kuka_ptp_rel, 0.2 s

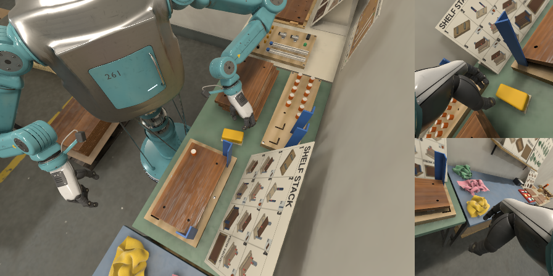R joints 11 50 -18 144 27 -95 68, 376 -252 180, 2 18 -98, 95 -31 -3, 47, tips 15 4 124, 15 89 126, 6 44 74. L joints 42 71 -72 139 17 -80 91, 358 287 113, 0 0 -100, -96 -29 0, 36, tips 15 -21 124, 24 -72 125, 6 -72 125. Torso joints 362. Base. Camera 687 21 808, -42 16 -89, 47 88 -6

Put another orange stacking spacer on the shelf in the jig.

R: GRIP(46.7)
L: PTP_REL {A1 -1.02, A2 5.07, A3 1.48, A4 -2.39, A5 1.64, A6 4.25, A7 1.52}
